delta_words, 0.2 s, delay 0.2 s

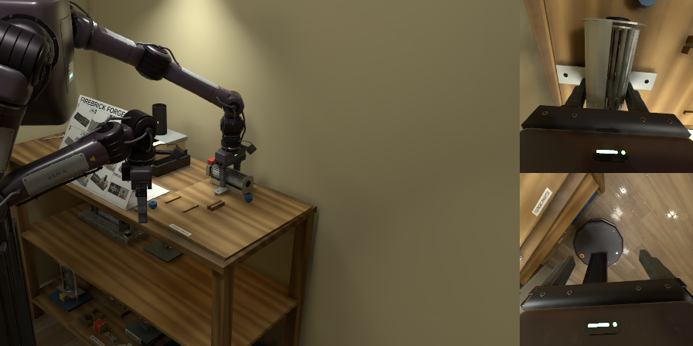R -255 589 1068, 0 100 0, 21 0 -98, 110. L -64 742 1564, 0 100 0, -64 0 -77, 58. Base. Camera 776, 2 41 91, 100 -6 0

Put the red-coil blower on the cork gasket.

R left 1 tipaway 0 L left 34 up 71 away 23 tipaway 0 close 10 B500500500
